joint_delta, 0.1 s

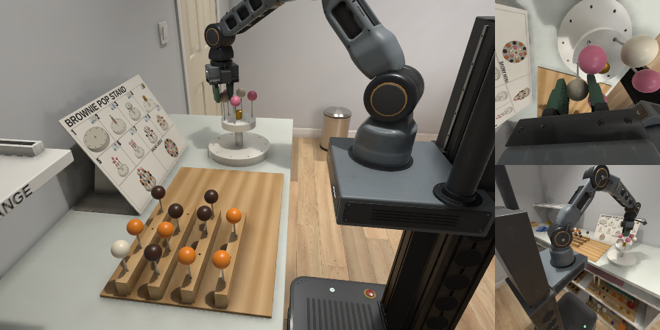R joints 26 34 88 1 58 36, 518 -220 211, 0 1 -100, -88 -47 0, 32. Torso joints 593. Base. Camera 295 760 539, 13 -85 -50, -99 -14 -1

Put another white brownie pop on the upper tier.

R498502505497490504496 B500500500
